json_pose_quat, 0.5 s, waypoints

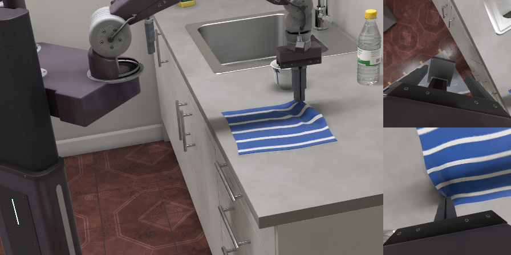R 388 -548 38, 1 0 -100, -67 74 -1, 2. L 344 -24 127, 0 0 -100, 0 -100 0, 110. Camera -1067 -1239 787, 72 53 -46, 55 -83 -9
{"right": {"position": [0.388, -0.548, 0.038], "rotation": [0.002, -0.359, 0.933, -0.003], "gripper": 0.002}, "left": {"position": [0.344, -0.024, 0.127], "rotation": [0.002, -1.000, 0.000, 0.002], "gripper": 0.110}}

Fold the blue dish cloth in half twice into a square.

{"right": {"position": [0.337, -0.518, 0.121], "rotation": [-0.001, -0.353, 0.935, 0.002], "gripper": 0.000}, "left": {"position": [0.344, -0.023, 0.128], "rotation": [0.001, -1.000, 0.000, 0.001]}}
